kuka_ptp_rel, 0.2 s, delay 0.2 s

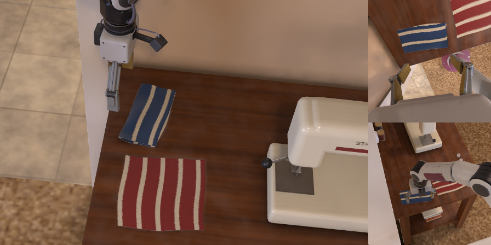R joints -37 39 94 0 47 42, 460 327 99, 0 0 -100, -10 -99 0, 120. Camera 604 -585 1117, 0 63 -78, 99 8 7

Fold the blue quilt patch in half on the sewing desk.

END
